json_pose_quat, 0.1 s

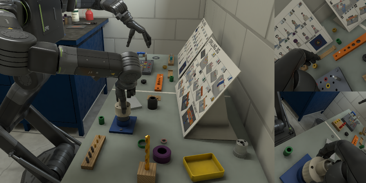R 435 -252 889, 0 0 -100, -31 95 0, 51, tips 14 13 124, 25 79 125, 7 80 125, -10 40 61, -21 39 55. L 429 271 972, 0 0 -100, -100 0 0, 96, tips 15 12 123, 21 -106 124, 4 -106 125, -13 -107 122, -28 -104 102. Base. Camera 589 -980 1334, -12 88 -46, 99 13 -1
{"right": {"position": [0.435, -0.252, 0.889], "rotation": [0.001, -0.155, 0.988, 0.001], "gripper": 0.051, "thumb": [0.014, 0.013, 0.124], "index": [0.025, 0.079, 0.125], "middle": [0.007, 0.080, 0.125], "ring": [-0.010, 0.040, 0.061], "little": [-0.021, 0.039, 0.055]}, "left": {"position": [0.429, 0.271, 0.972], "rotation": [0.001, 0.707, -0.707, 0.000], "gripper": 0.096, "thumb": [0.015, 0.012, 0.123], "index": [0.021, -0.106, 0.124], "middle": [0.004, -0.106, 0.125], "ring": [-0.013, -0.107, 0.122], "little": [-0.028, -0.104, 0.102]}, "base": [0.000, 0.000, 0.000]}

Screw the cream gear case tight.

{"right": {"position": [0.435, -0.252, 0.890], "rotation": [0.000, -0.072, 0.997, 0.000], "gripper": 0.036, "thumb": [0.018, 0.041, 0.118], "index": [0.023, 0.064, 0.123], "middle": [0.006, 0.065, 0.121], "ring": [-0.010, 0.041, 0.058], "little": [-0.021, 0.039, 0.054]}, "left": {"rotation": [0.000, 0.707, -0.707, 0.000]}}
